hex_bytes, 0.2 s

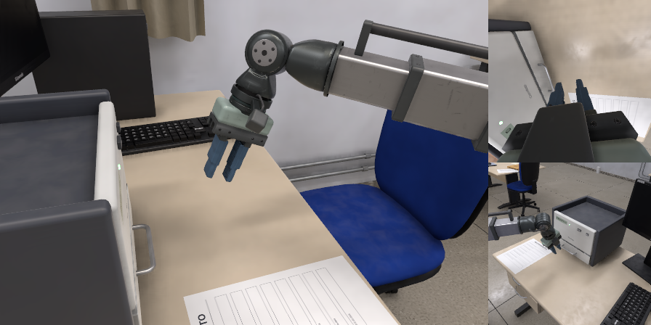R -37 344 566, -37 92 -12, 88 39 28, 26. Camera 1231, 1 50 87, 100 -2 0

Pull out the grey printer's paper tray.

73B69E9CE89B8047FFB89
